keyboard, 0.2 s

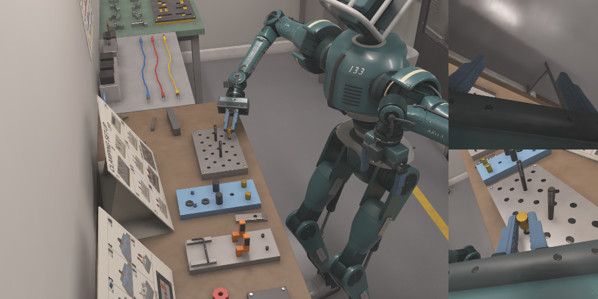R -16 1040 1587, -17 42 -89, -98 0 19, 17. L 378 882 1089, 0 100 0, 49 0 -87, 110. Base. Camera 1108, -2 58 81, 100 3 0

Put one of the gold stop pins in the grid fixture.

R> d1 f4 x9
